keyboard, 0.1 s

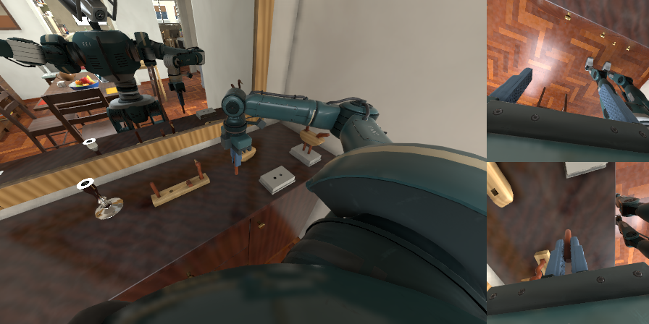R -25 379 426, -1 100 0, 55 1 -84, 11. L -548 251 -212, 0 100 0, 76 0 65, 110. Base. Head -41 42. Camera 525, 0 67 74, 100 0 0

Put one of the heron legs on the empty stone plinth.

R> d24 f1 w5 x11
